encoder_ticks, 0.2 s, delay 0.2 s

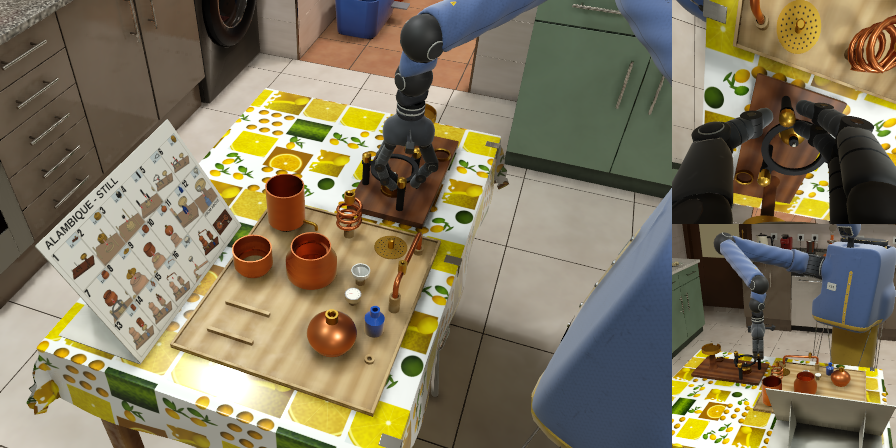R joints 112 35 -116 114 -71 11 129, 695 -160 110, 0 0 -100, 79 62 0, 28, tips 0 -26 177, 15 25 178, -15 24 178. Torso joints 579. Base. Camera -27 792 1046, 52 -53 -67, -71 -71 0
3327,2446,724,3349,1243,2173,3515,28,0,-26,177,15,25,178,-15,24,178,579,0,0,2048

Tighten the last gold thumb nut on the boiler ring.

3344,2440,700,3348,1264,2183,3187,28,0,-26,177,15,24,178,-15,25,178,580,0,0,2048
